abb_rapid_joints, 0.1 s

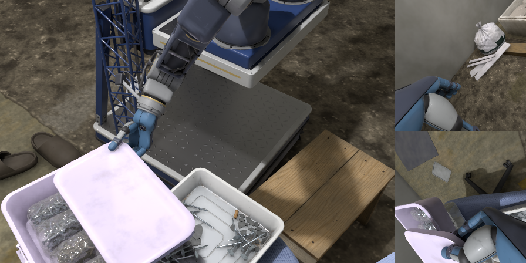R joints 59 59 -36 142 -14 -74 -144, 199 -601 632, 9 -99 5, 7 -5 -100, 5, tips 14 16 104, 17 33 102, 4 34 102, -9 35 100. L joints 67 22 56 122 142 -12 -164, 656 249 794, 0 0 -100, -100 0 0, 81, tips 13 10 103, 18 -89 104, 3 -89 105, -11 -90 102. Torso joints 305. Camera 700 -986 1321, -42 56 -71, 80 60 0
T_ROB_R: MoveAbsJ [58.5,58.9,-35.5,141.5,-14.2,-73.9,-144.1], vmax, fine, tool0;
T_ROB_R: g_MoveTo 4.7;
T_ROB_R: Set_thumb [14.1,16.0,104.3];
T_ROB_R: Set_index [16.9,33.1,101.9];
T_ROB_R: Set_middle [4.0,33.5,101.7];
T_ROB_R: Set_ring [-9.4,35.4,99.7];
T_ROB_L: MoveAbsJ [67.2,22.2,56.4,121.9,142.2,-11.6,-164.1], vmax, fine, tool0;
T_ROB_L: g_MoveTo 80.6;
T_ROB_L: Set_thumb [12.6,10.3,103.3];
T_ROB_L: Set_index [17.7,-89.0,104.3];
T_ROB_L: Set_middle [3.4,-89.5,105.3];
T_ROB_L: Set_ring [-10.6,-90.1,102.1];
Set_torso [305.0];

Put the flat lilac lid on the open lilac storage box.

T_ROB_R: MoveAbsJ [58.5,58.8,-35.5,141.5,-14.0,-74.0,-144.1], vmax, fine, tool0;
T_ROB_R: g_MoveTo 0.0;
T_ROB_R: Set_thumb [17.1,50.0,92.3];
T_ROB_R: Set_index [13.9,17.5,91.1];
T_ROB_R: Set_middle [6.0,20.5,91.7];
T_ROB_R: Set_ring [-9.3,35.1,99.5];
